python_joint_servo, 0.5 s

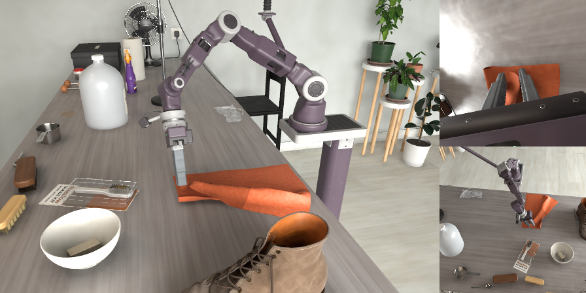R joints 10 54 42 87 -8 40 19, 566 185 24, -3 48 -88, 3 -88 -48, 25. Camera 631 966 510, -19 -88 -44, -98 22 0
arm.servo_j([0.180, 0.940, 0.733, 1.525, -0.133, 0.706, 0.330])
arm.gripper.move(0.025)

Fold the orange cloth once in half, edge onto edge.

arm.servo_j([0.192, 0.878, 0.751, 1.498, -0.115, 0.790, 0.344])
